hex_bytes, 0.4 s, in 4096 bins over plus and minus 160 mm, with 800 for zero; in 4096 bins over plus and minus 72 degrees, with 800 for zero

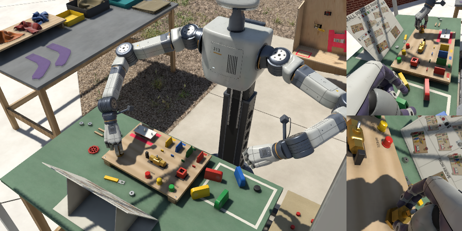R -290 1098 1036, -1 100 1, 23 1 -97, 21, tips 15 29 124, 24 65 125, 6 65 125, -10 40 63, -21 39 56. L 277 913 810, -5 87 49, 99 0 10, 14, tips 15 -26 125, 15 -67 126, 7 -43 74, -10 -40 66, -21 -39 59. Base. Camera 2013, -2 65 76, 100 3 0

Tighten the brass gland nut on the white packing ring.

81380580380280DB1FF1C7F17FD8078008008008008008008027FD7D37FF8027D6800800800800800800DBD800800800800800800800800800800800800800800800800800800
